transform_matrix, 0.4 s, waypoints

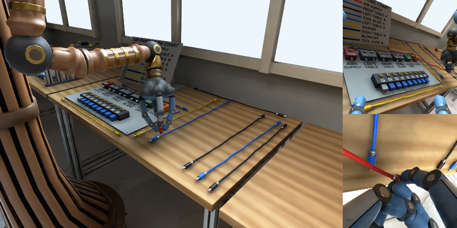R 293 -418 71, -27 -44 -86, -45 -73 52, 0, tips 0 33 119, 14 2 180, 0 -2 161, -14 2 180. L 122 296 244, 84 -55 2, -19 -26 95, 195, tips 0 110 179, 110 0 179, 0 -110 179, -110 0 179. Camera -220 -1006 505, 63 64 -44, 72 -70 0
right matrix: 0.853 -0.448 -0.266 0.293 -0.521 -0.730 -0.441 -0.418 0.003 0.515 -0.857 0.071; gripper: 0.000; thumb: 0.000 0.033 0.119; index: 0.014 0.002 0.180; middle: 0.000 -0.002 0.161; ring: -0.014 0.002 0.180
left matrix: 0.513 -0.190 0.837 0.122 0.795 -0.263 -0.547 0.296 0.324 0.946 0.016 0.244; gripper: 0.195; thumb: 0.000 0.110 0.179; index: 0.110 0.000 0.179; middle: 0.000 -0.110 0.179; ring: -0.110 0.000 0.179

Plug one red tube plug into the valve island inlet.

right matrix: 0.898 -0.410 -0.161 0.314 -0.440 -0.834 -0.333 -0.368 0.003 0.370 -0.929 0.106; thumb: 0.000 0.033 0.117; index: 0.009 0.000 0.178; middle: 0.000 -0.004 0.159; ring: -0.009 0.000 0.178
left matrix: 0.514 -0.189 0.837 0.122 0.795 -0.262 -0.547 0.297 0.323 0.946 0.015 0.244
